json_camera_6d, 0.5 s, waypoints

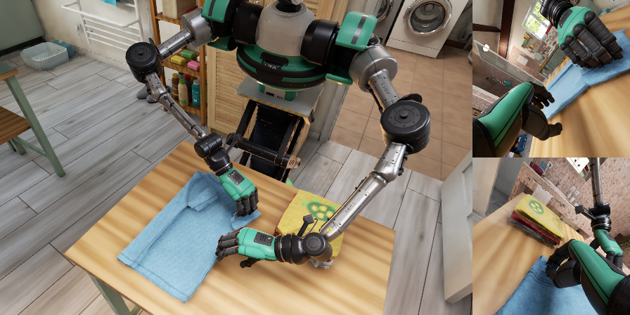R 31 148 871, 10 80 58, 75 32 -57, 0, tips 16 45 121, 20 58 125, 5 55 124, -13 52 122, -28 53 109. L -5 248 735, -51 66 55, 79 61 1, 46, tips 15 -16 124, 21 -77 125, 4 -77 126, -13 -78 122, -27 -80 109. Base. Camera 745, 6 -71 -70
{"right": {"position": [0.031, 0.148, 0.871], "rotation": [0.650, -0.500, 0.573, 0.753, 0.320, -0.575], "gripper": 0.000, "thumb": [0.016, 0.045, 0.121], "index": [0.020, 0.058, 0.125], "middle": [0.005, 0.055, 0.124], "ring": [-0.013, 0.052, 0.122], "little": [-0.028, 0.053, 0.109]}, "left": {"position": [-0.005, 0.248, 0.735], "rotation": [0.332, -0.441, 0.834, 0.793, 0.609, 0.007], "gripper": 0.046, "thumb": [0.015, -0.016, 0.124], "index": [0.021, -0.077, 0.125], "middle": [0.004, -0.077, 0.126], "ring": [-0.013, -0.078, 0.122], "little": [-0.027, -0.080, 0.109]}, "base": [0.000, 0.000, 0.000]}

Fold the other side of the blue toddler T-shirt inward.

{"right": {"position": [0.031, 0.130, 0.855], "rotation": [0.635, -0.511, 0.579, 0.762, 0.294, -0.577], "gripper": 0.000, "thumb": [0.017, 0.060, 0.114], "index": [0.020, 0.044, 0.120], "middle": [0.005, 0.050, 0.122], "ring": [-0.013, 0.052, 0.122], "little": [-0.028, 0.053, 0.109]}, "left": {"position": [-0.005, 0.248, 0.735], "rotation": [0.332, -0.441, 0.834, 0.793, 0.609, 0.006], "gripper": 0.046, "thumb": [0.015, -0.017, 0.125], "index": [0.021, -0.077, 0.125], "middle": [0.004, -0.077, 0.126], "ring": [-0.013, -0.076, 0.122], "little": [-0.027, -0.080, 0.109]}, "base": [0.000, 0.000, -0.001]}
